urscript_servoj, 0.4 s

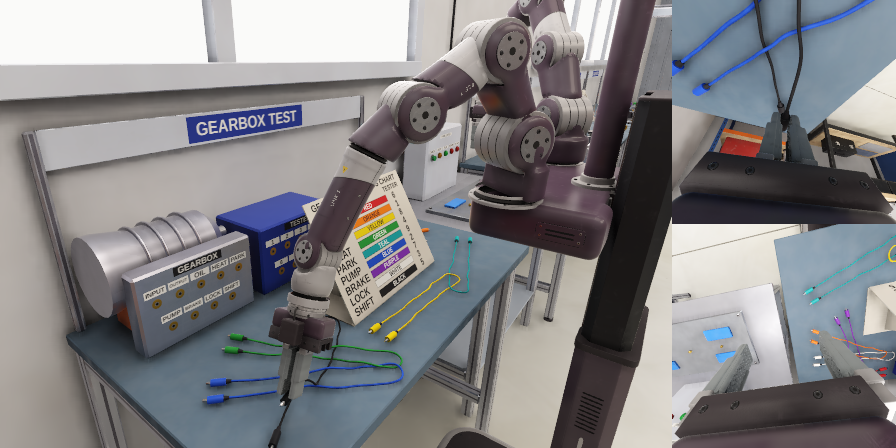R joints 41 22 0 117 0 41 -40, 332 -421 1178, 0 0 -100, 0 100 0, 94. L joints 57 26 85 42 -66 20 105, 241 590 934, -9 44 -90, -98 -18 1, 12. Torso joints 878. Base. Camera -156 966 1431, 58 -73 -36, -78 -62 0
servoj([0.7090, 0.3866, 0.0009, 2.0362, 0.0007, 0.7142, -0.7060]) # right
rq_move(0) # right
servoj([0.9921, 0.4459, 1.4803, 0.7262, -1.1489, 0.3458, 1.8278]) # left
rq_move(222) # left
set_torso([0.878])
set_base([0.000, 0.000, 0.0000])

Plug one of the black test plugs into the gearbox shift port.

servoj([0.9085, 0.3706, 1.5254, 0.7677, -1.2419, 0.2398, 1.7126]) # left
rq_move(255) # left
set_base([0.000, 0.000, 0.0002])
